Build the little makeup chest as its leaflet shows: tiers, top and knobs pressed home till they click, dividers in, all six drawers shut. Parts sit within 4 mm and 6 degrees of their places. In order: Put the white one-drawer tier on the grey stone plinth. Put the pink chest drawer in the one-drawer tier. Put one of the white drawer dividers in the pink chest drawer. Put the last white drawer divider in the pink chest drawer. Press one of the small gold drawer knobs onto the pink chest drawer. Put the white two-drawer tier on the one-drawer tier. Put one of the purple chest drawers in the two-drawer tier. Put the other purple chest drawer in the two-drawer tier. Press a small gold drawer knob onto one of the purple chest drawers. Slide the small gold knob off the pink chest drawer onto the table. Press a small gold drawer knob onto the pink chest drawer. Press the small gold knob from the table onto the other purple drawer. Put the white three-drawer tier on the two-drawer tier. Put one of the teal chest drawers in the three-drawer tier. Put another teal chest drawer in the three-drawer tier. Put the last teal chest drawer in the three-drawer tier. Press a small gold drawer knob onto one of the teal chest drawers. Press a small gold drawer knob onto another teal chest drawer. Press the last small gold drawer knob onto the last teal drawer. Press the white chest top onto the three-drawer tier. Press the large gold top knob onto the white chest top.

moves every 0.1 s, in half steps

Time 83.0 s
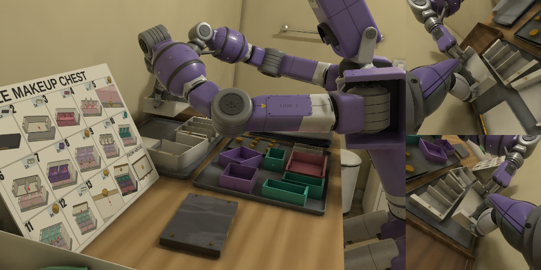C519 R487578585480598506471500404006t515537624i520558625m505558625r488558622e569550622 L474577546480598507469500405006t515464624i522444626m505443625r487444622e523563479

B493504500
B481510500
B468516500
B457521500
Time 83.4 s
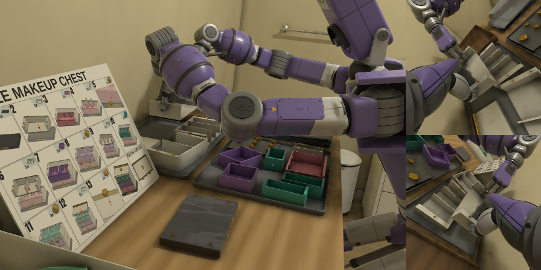C519 R495578578480598506471500404006t515537624i520558625m505558625r488558622e575550617 L482578538481598507469500405006t515464624i522444626m505443625r487444622e529563474

B450526500
B447528500
B446528500
Lt504462480r501510495 B450525500
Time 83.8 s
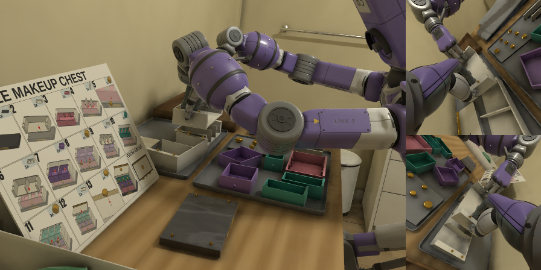C519 R514577560480598507471500404006t515537624i520558625m505558625r488558622e593550599 L501577520480598507469500405006t515464624i522444626m505443625r487444622e547563456

B459521501
B470515500
B482509500
B494504500
